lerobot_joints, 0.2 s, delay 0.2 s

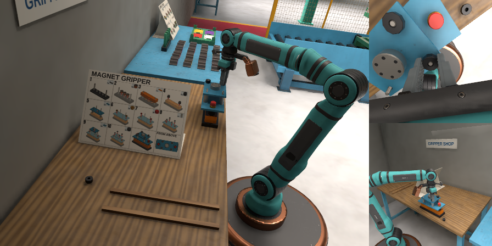R joints 51 -19 111 0 88 164, 312 -306 167, 0 0 -100, -56 -83 0, 24. Base. Camera 623 1075 745, -9 -85 -52, -99 4 11
{"j1.pos": 50.6, "j2.pos": -19.4, "j3.pos": 111.5, "j4.pos": 0.0, "j5.pos": 87.8, "j6.pos": 163.6, "grip.pos": 22, "forward.pos": 0.0, "left.pos": 0.0, "turn_left.pos": 0.0}

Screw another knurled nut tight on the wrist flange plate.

{"j1.pos": 50.6, "j2.pos": -19.4, "j3.pos": 111.6, "j4.pos": 0.1, "j5.pos": 87.7, "j6.pos": 130.6, "grip.pos": 33, "forward.pos": 0.0, "left.pos": 0.2, "turn_left.pos": 0.0}
